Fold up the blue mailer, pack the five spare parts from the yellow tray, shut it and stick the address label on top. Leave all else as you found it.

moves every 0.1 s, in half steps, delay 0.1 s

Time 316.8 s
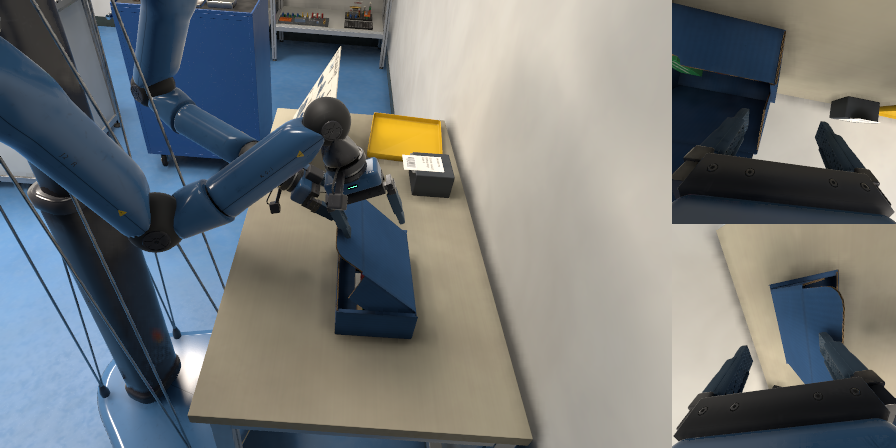C542 R526636406543590499410543503094e434621385 L516663458587549498502501600093e395617493

L541502529502500521500
L542504527502502523500
R492512501 L558506517502502533500
R479528502499500503500 L576506503501502547500
R474540504500500506500 L586508491502502555500
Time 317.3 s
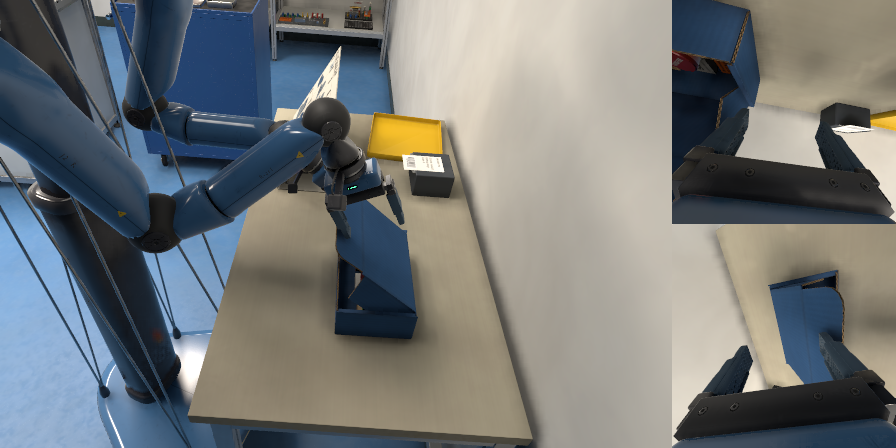C542 R525638406542591499409542503094e432622384 L530664465572569498502501600093e413627477

R473544502500500511500 L589508481503500559500
R473548502501500515500 L587506471503500559500
R471552503502502516500 L576506445502502557500
R470554501501502519500 L561506419503502552500
R472558500501500519500 L545506399504500544500
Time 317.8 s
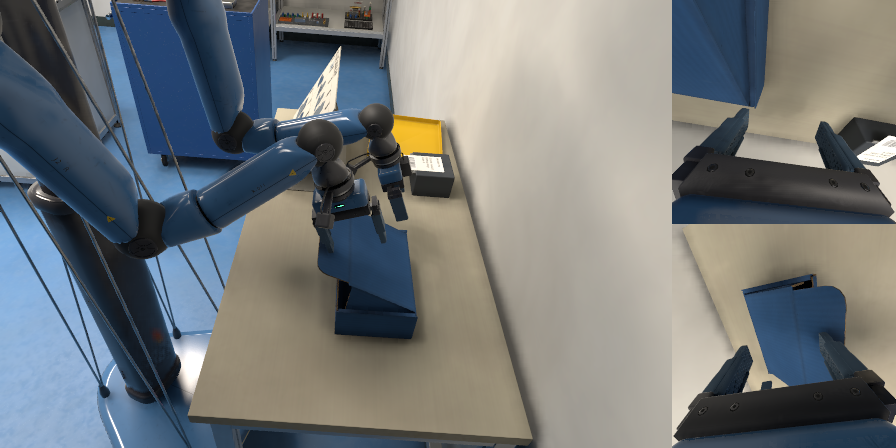C542 R518651406531595499405531504094e428624383 L553667455527596499504500600093e464626468

R477560500501500519500 L533512391503500535500
R478562500501500519500 L516532396501500525500
R483562500501500519500 L499554408500500517500
R487562501500500517500 L486566441499500509500
R492556501501500513500 L484562474
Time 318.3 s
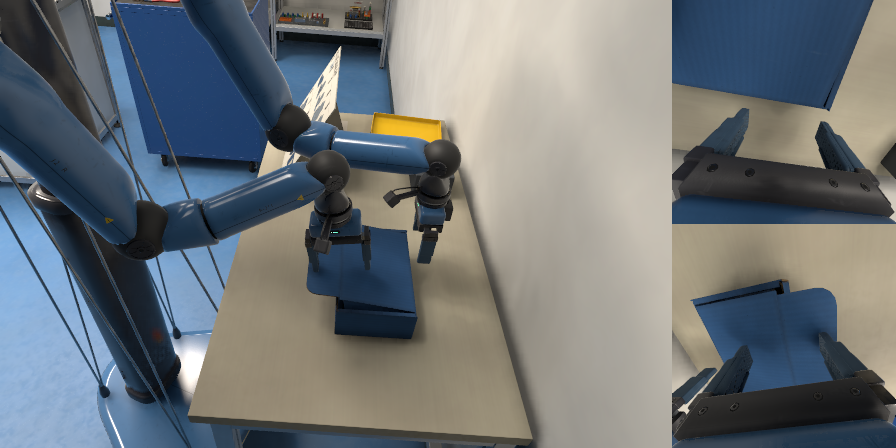C542 R512669406513599500401513504094e429623383 L558676428500600501504499600093e483615455

R493544503500500496500 L487538494
R496528501500498477500 L494512500
R501522502498500460500
R504520500499500451500
R506518500498500456500
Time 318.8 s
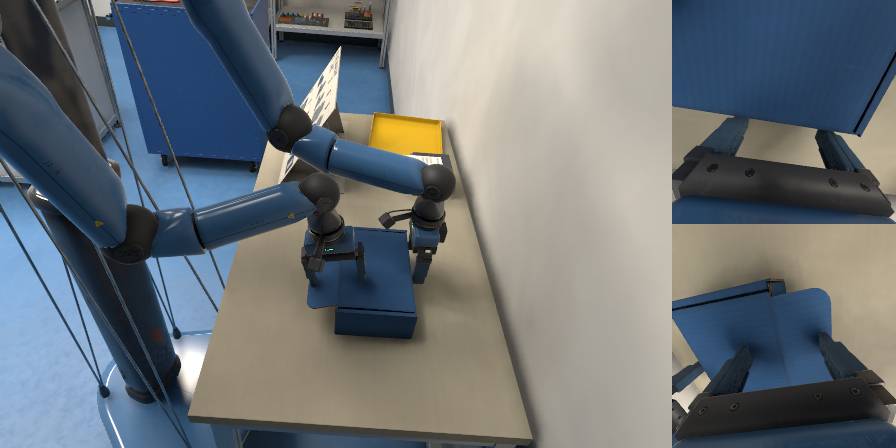C542 R512678407530595499405530504094e417627380 L556683426500600501504499600093e482616455

R504514499499500468500
R485506499499500487500
R468498501500500504500
R467492502501500519500
R477488500501500525500
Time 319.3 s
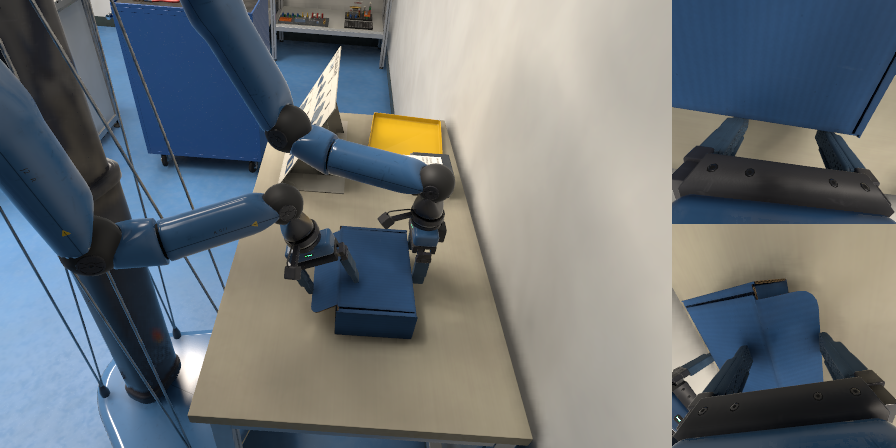C542 R508679407541591499409541504094e410629378 L556683426500600501504499600093e482616455

R497490499
R517494500500500500500
R525496499499500481500
R523498500498500467500
R522492500500500466500
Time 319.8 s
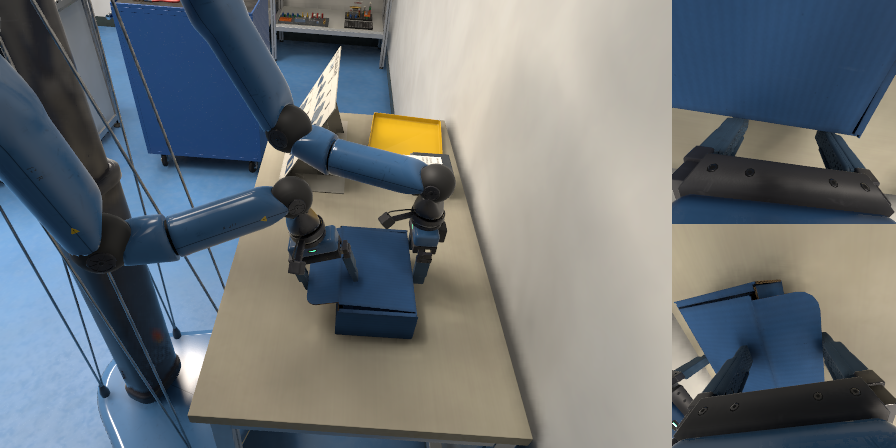C542 R510678406541591498409541504094e409629378 L557683426500600501503499600093e482616455

R525484499500500472500
R530480499500500483500
R534476500
R536472499501500502500
R536472499502500510500
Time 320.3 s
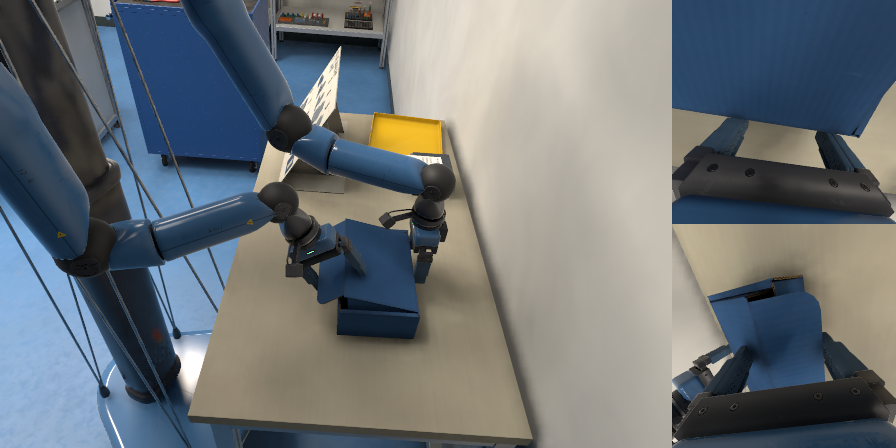C542 R515673406555584498417555503094e410629378 L557683426501600501502499600093e483616455

R539478500502502516500
R542484499502502521500
R544498498503500529500
R542510499503500535500
R527524498502502540500
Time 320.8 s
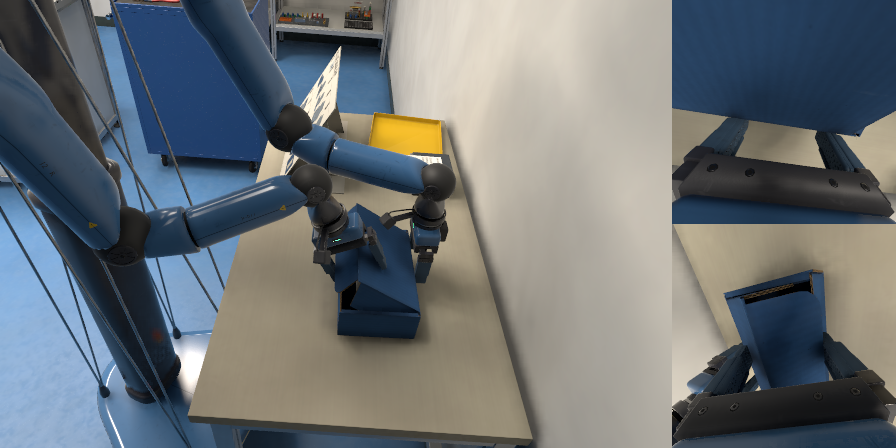C542 R525667406540592499409540503094e429624383 L557683426501600501502499600093e483615455

R510534498503502542500
R496538500504500545500
R487542499505500547500
R487536499503502537500
hold
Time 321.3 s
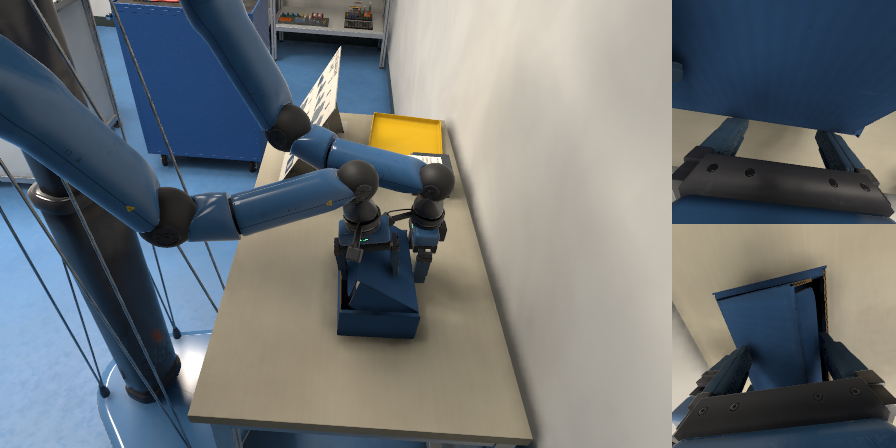C542 R527672406514599499401514503094e443617386 L556683426501600501502499600093e482616455

hold
hold
R489502500
R482496498
R478494500501500504500
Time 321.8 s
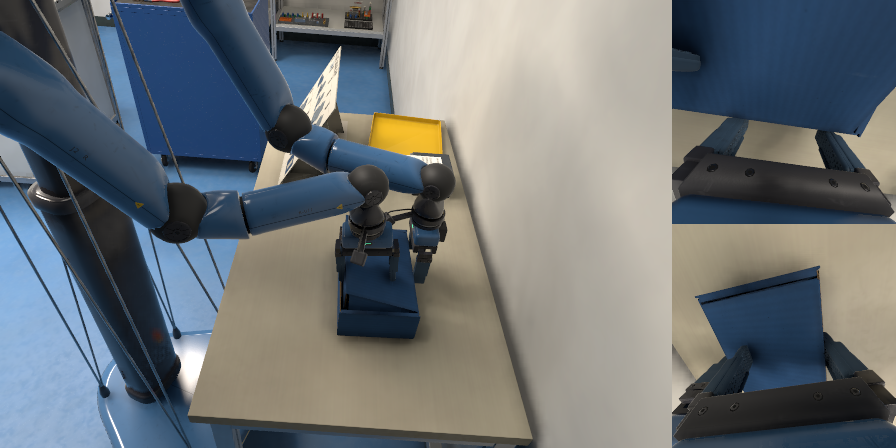C542 R526672406510600500401510503094e443617385 L556683426500600500503500600093e482616455

R477496500 L500492500
R481506501499500498500 L505448502500502500500
R487516501500500496500 L508408505500510500500
R490526502 L500426522500532500500
R494528500 L486468542503554501500
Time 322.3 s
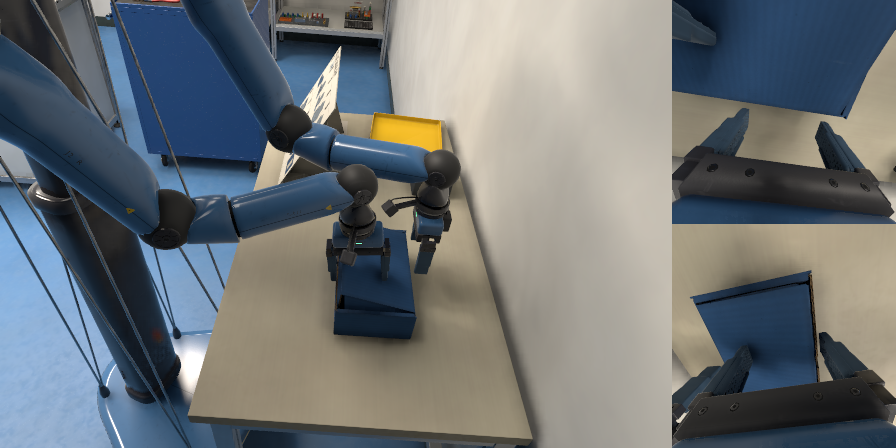C542 R522673406512599500401512503094e438619385 L557670427501600500510500599093e482616456

R498528501500500504500 L479492551503566503500
R498528501500500506500 L477498552503568503500
R500520500 L474500549503568503500
L472500545503568503500
L470502539501566504500
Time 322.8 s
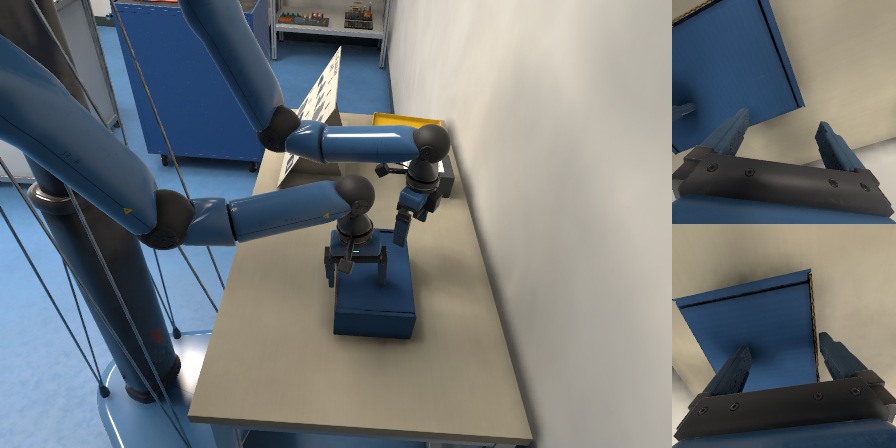C542 R522677406512599500401512503094e438619385 L550668440500600503567498574093e474621462

R498514501 L466504534501566504500
R498496501501500508500 L461504528503568501500
R498476501500500511500 L455504522503568501500
R500454500 L449502517503566503500
R500444500 L448502516503560503500
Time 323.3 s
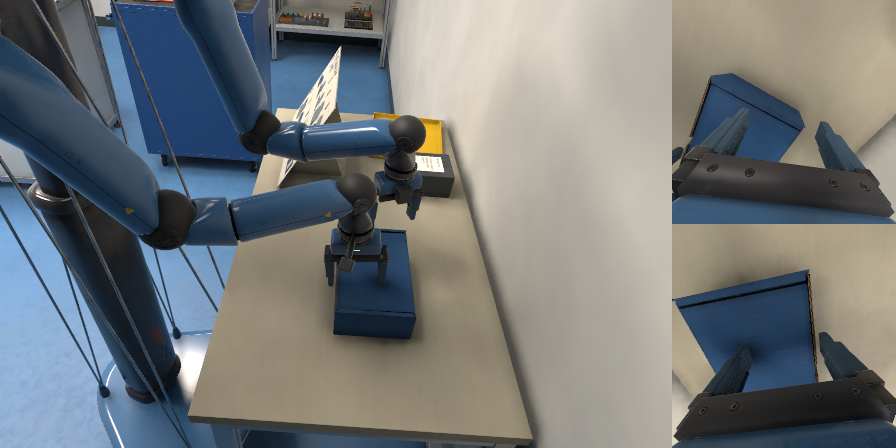C542 R522674406508600500400508503094e440618385 L539669449500600505598499519093e462626467

R497464499 L465500509501536502500
L488500502500512500500
R500498500
hold
hold
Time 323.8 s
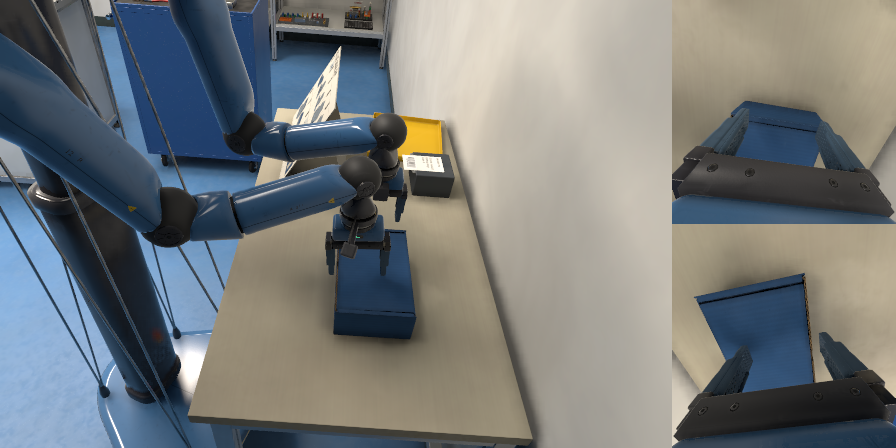C542 R521668406507600500400507503094e440618385 L533669450501600505600500496093e458627468

hold
R498500501
L499500498
hold
hold
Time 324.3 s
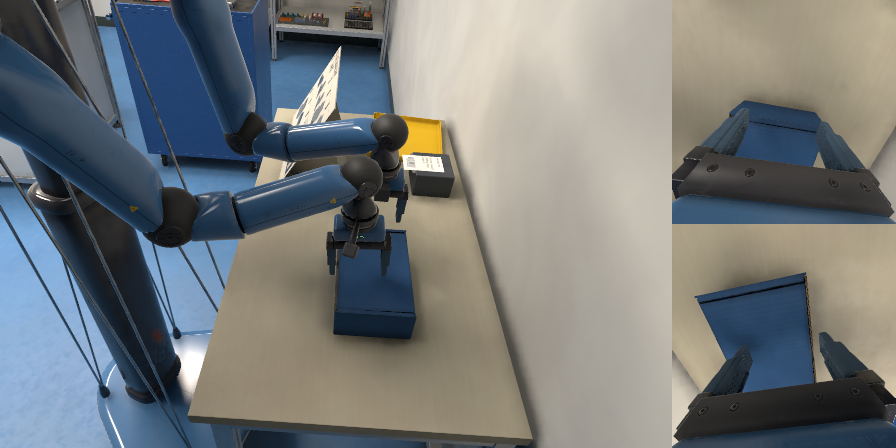C542 R521668406507600500400507503094e440618385 L534669450501600505600500497093e458627467

hold
R517504461499500503500 L497506497
R534506421496500506500 L493514492500498500500
R539506406495498508500 L495518491
R536510414495498508500 L498518494
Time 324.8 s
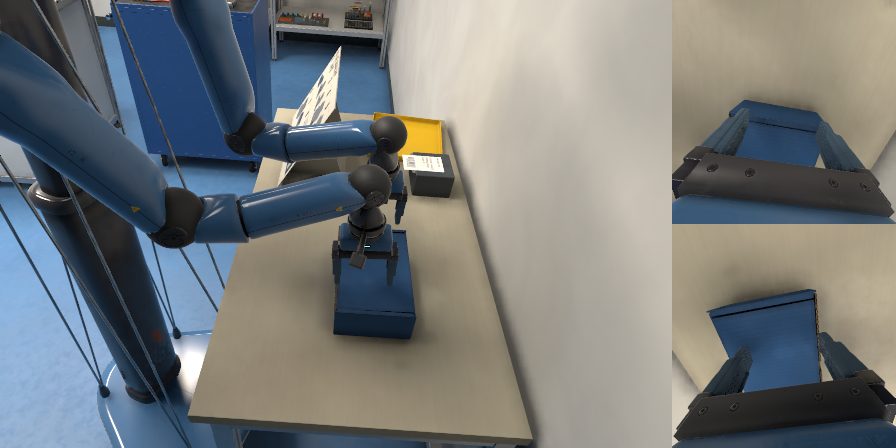C542 R526669395504600498400504503094e447615381 L533671449500600505600500498093e457627467

R526524439496500506500 L499516498
R513534467497500503500 L498514501
R504532488 L498516501
R499524498 L498520501
R498522501 L498520501
